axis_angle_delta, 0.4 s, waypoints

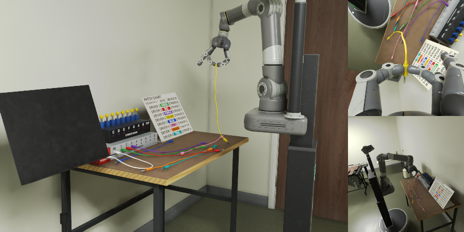R 431 -300 469, 19 5 -98, 95 25 20, 5, tips 0 -16 157, 30 96 176, 0 12 159, -30 95 176. Base. Camera -202 1986 545, 36 -92 -16, -93 -37 1

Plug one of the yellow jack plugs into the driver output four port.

position: 9.3 10.9 -7.1; rotation: 0.14 -0.32 0.94 10.7; gripper: 0.0; thumb: 0.0 1.5 -1.0; index: 0.0 0.0 0.0; middle: 0.0 -2.5 -1.7; ring: 0.0 0.0 0.0
base: 0.0 0.0 0.0
